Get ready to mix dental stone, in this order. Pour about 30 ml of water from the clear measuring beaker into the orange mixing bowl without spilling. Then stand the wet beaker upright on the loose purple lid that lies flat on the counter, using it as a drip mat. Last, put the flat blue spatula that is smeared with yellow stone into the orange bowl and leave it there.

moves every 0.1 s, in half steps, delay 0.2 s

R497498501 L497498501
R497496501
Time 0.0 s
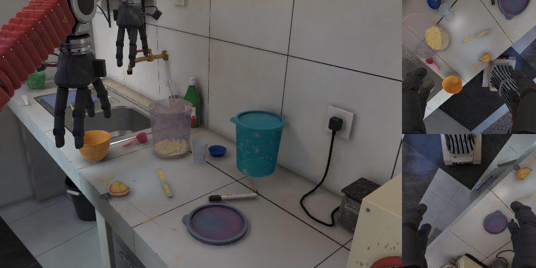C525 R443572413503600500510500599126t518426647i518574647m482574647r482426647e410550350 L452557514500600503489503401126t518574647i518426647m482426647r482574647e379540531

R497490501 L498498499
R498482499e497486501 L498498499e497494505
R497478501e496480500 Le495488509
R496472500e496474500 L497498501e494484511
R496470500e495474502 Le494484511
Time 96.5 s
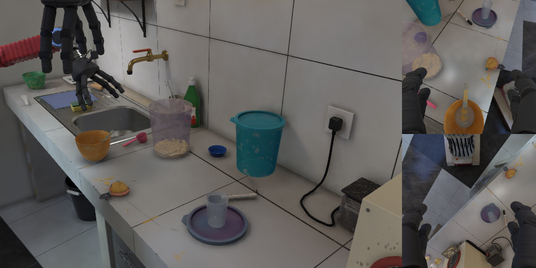C525 R443537413503600500510500599126t518426647i518574647m482574647r482426647e404515354 L417595532556577470452502412126t519574647i518426646m482426647r482575647e308575549

L507450486504500509500
L509454487506500510500e542482515
L509462487505500507500
L507468488503500506500
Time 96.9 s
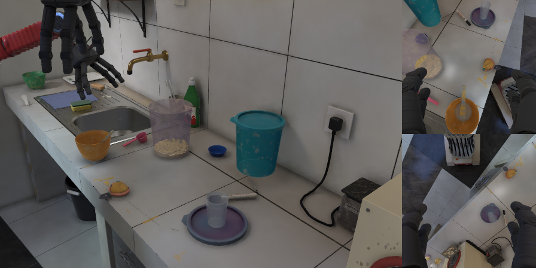C525 R443537413503600500510500599126t518426647i518574647m482574647r482426647e404515354 L419584529552581473452502413126t519574646i518426646m482426647r482575647e315570553

L502478492
L500484496503500504500
L499490497
hold
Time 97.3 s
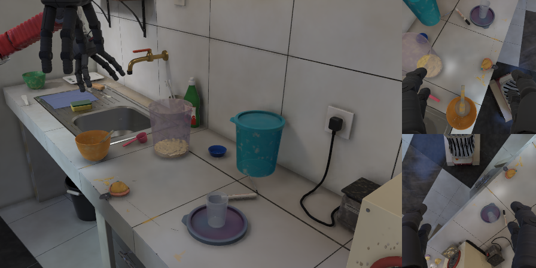C525 R443537413503600500510500599126t518426647i518574647m482574647r482426647e404515353 L421578527548584475452502413126t519574646i518426646m482426647r482575647e322567555

hold
hold
hold
hold
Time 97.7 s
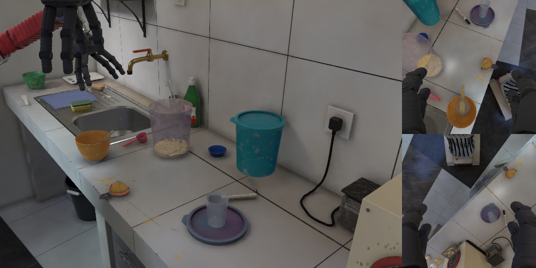C525 R443537413503600500510500599126t518426647i518574647m482574647r482426647e404515353 L421577526547585476452502413126t519574646i518426646m482426647r482575647e323566555

hold
hold
hold
hold
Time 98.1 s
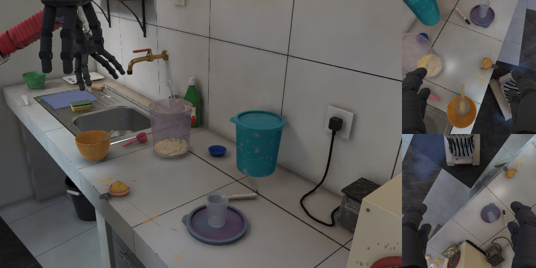C525 R443537413503600500510500599126t518426647i518574647m482574647r482426647e404515353 L421577526547585476451502413126t519574646i518426646m482426647r482575647e323566555

hold
hold
hold
hold
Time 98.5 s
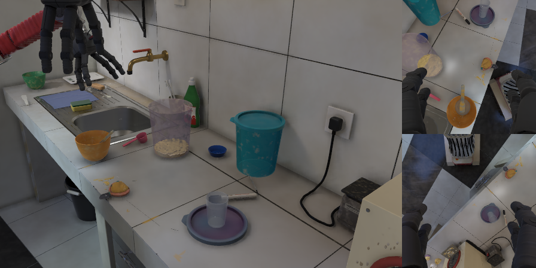C525 R443537413503600500510500599126t518426647i518574647m482574647r482426647e404515353 L421577526547585476452502413126t519574646i518426646m482426647r482575647e323567555

hold
hold
hold
hold
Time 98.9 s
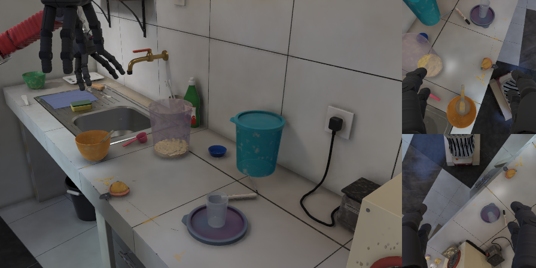C525 R443537413503600500510500599126t518426647i518574647m482574647r482426647e404515353 L421577526547585476452502413126t519574646i518426646m482426647r482575647e323567555

hold
hold
hold
hold
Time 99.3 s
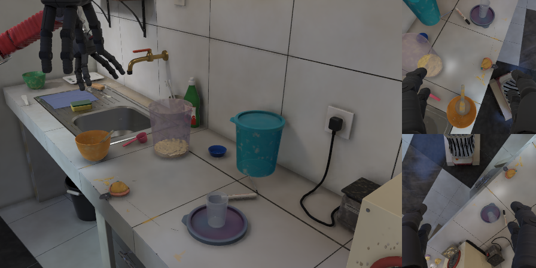C525 R443537413503600500510500599126t518426647i518574647m482574647r482426647e404515353 L421577526547585476452502413126t519574646i518426646m482426647r482575647e323567555

hold
hold
hold
hold
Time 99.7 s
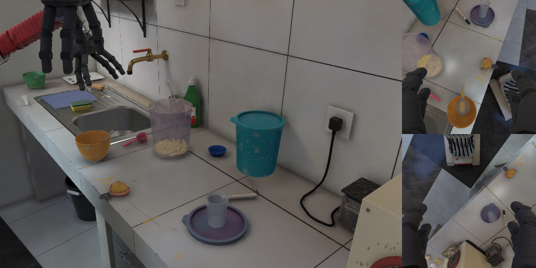C525 R443537413503600500510500599126t518426647i518574647m482574647r482426647e404515353 L421577526547585476452502413126t519574646i518426646m482426647r482575647e323567555

hold
hold
hold
hold
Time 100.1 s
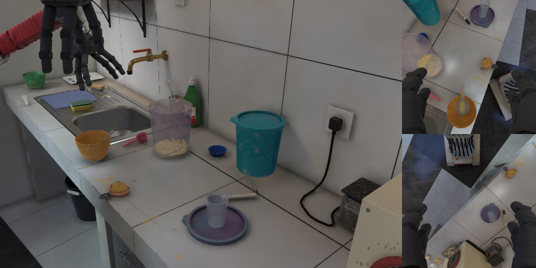C525 R443537413503600500510500599126t518426647i518574647m482574647r482426647e404515353 L421577526547585476452502413126t519574646i518426646m482426647r482575647e323567555

hold
hold
hold
hold
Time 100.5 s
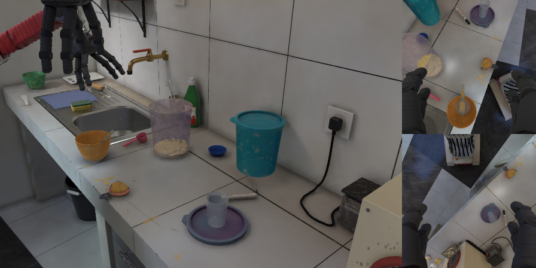C525 R443537413503600500510500599126t518426647i518574647m482574647r482426647e404515353 L421577526547585476452502413126t519574646i518426646m482426647r482575647e323567555

hold
hold
hold
hold
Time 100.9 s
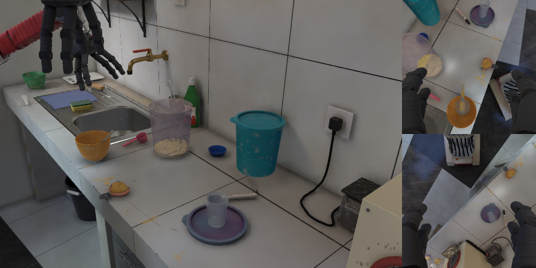C525 R443537413503600500510500599126t518426647i518574647m482574647r482426647e404515353 L421577526547585476452502413126t519574646i518426646m482426647r482575647e323567555

done
